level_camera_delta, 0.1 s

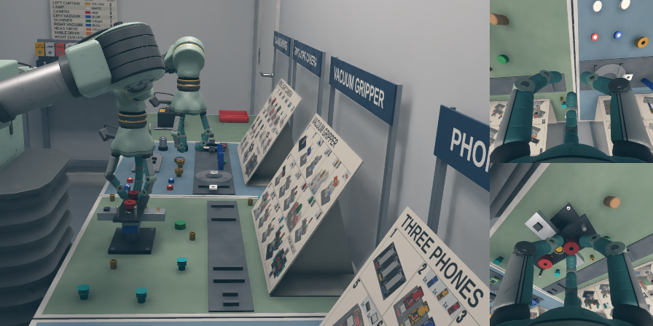R -230 413 1139, 0 100 0, 90 0 43, 29, tips 0 -23 147, 20 11 146, -20 11 147. L -138 374 1406, 0 100 0, -50 0 87, 35, tips 0 25 147, 23 -13 146, -22 -13 146. Base. Camera 523, 1 28 96, 100 -4 0

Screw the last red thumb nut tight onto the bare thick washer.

R500500500500500500492t500505500i496498500m504498500 L500500500500500500501t500500500i500500500m500500500 B500500500
